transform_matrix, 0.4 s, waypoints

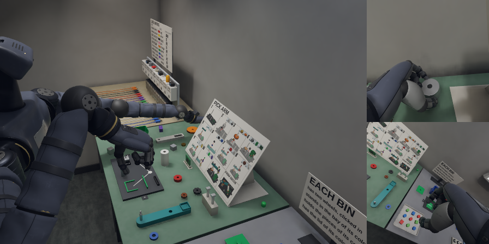R 421 -300 364, 0 0 -100, 98 19 0, 23, tips 14 21 124, 15 74 125, 6 43 74, -10 40 66, -21 39 59. L 825 376 28, 39 -31 -87, -84 -50 -20, 28, tips 15 -16 124, 15 -74 125, 6 -43 71, -10 -40 63, -21 -40 57. Base. Camera 426 -872 788, 17 87 -47, 98 -18 1
right matrix: -0.193 0.981 0.000 0.421 0.981 0.193 0.002 -0.300 0.002 0.001 -1.000 0.364; gripper: 0.023; thumb: 0.014 0.021 0.124; index: 0.015 0.074 0.125; middle: 0.006 0.043 0.074; ring: -0.010 0.040 0.066; little: -0.021 0.039 0.059
left matrix: 0.373 -0.841 0.392 0.825 -0.809 -0.502 -0.306 0.376 0.454 -0.203 -0.868 0.028; gripper: 0.028; thumb: 0.015 -0.016 0.124; index: 0.015 -0.074 0.125; middle: 0.006 -0.043 0.071; ring: -0.010 -0.040 0.063; little: -0.021 -0.040 0.057
base: 0.000 0.000 0.000

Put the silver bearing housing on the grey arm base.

right thumb: 0.015 0.021 0.124; index: 0.015 0.073 0.125; middle: 0.006 0.044 0.073
left matrix: 0.363 -0.847 0.388 0.818 -0.814 -0.491 -0.310 0.374 0.453 -0.203 -0.868 0.088; gripper: 0.013; thumb: 0.016 -0.034 0.121; index: 0.017 -0.057 0.122; middle: 0.006 -0.043 0.067; ring: -0.010 -0.040 0.059; little: -0.021 -0.039 0.053
